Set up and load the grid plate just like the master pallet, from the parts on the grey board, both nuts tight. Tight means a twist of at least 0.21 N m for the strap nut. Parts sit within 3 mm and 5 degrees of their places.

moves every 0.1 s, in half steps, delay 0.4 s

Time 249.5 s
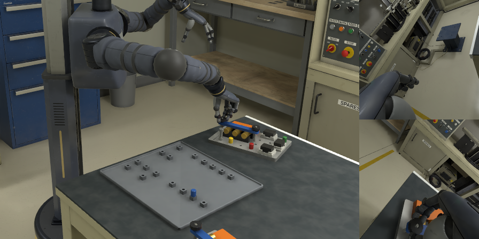C523 R546678666499600500573501569021t515527624i524564625m506563625r490540563l479539556e496601581 L523632771500600500400500497096t515512623i521394624m504394625r488393622l472396602e462626828

R500500500498592500500t503529489i498486495m499486494l500501498
R502500500498592500500e550512571
R502500500498592500500r499501499l500501499
R500498498498574500500l500501499
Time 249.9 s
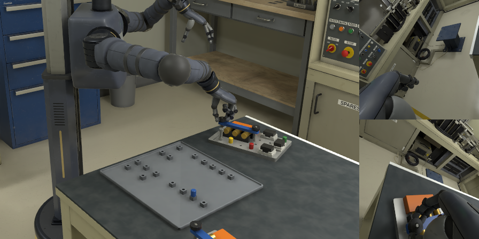C523 R546678666499600500598501522021t515527624i524564625m506563625r490540559l479540554e501606585 L523632771500600500400500497096t515512623i521394624m504394625r488393622l472396602e461626828

R500498498498538500500
Rt506527490i498488496m500487494r500502499
Rt505522493i498491497m500490495
Rt506525491i497489496m500488494
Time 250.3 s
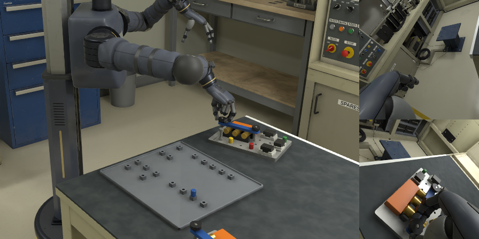C523 R546678666499600500589501454021t513527624i524562625m506563625r490541557l478541552e511610599 L523632771500600500400500497096t515512623i521394624m504394625r488393622l472396602e461626828

R502500500500482500500t503514496i498494498m500493497
R500500498500446500500t500502500i500499500m500499500r500499500e478480457
R498500498502418500500t499499500i501501500m500502500
R498500500502410500500t498499500i501502500m500503500
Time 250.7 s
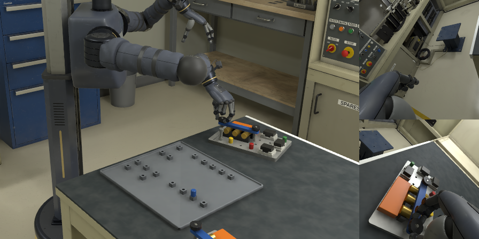C523 R546678665499600500580501440021t513527624i524563625m506563625r490543556l478542551e513612603 L523632771500600500400500497096t515512623i521394624m504394625r488393622l472396602e461626828

R498500500500408502500t498498499i500503500m500504500e450482433
R498500502500408502500t500495500i500506500m500508500r500499502l500499501
R498500502502410500500t501496500i499507500m500506500l500498504
R498500500504416500500t501498500i500504500m500504500r500499506l500499503e466474466
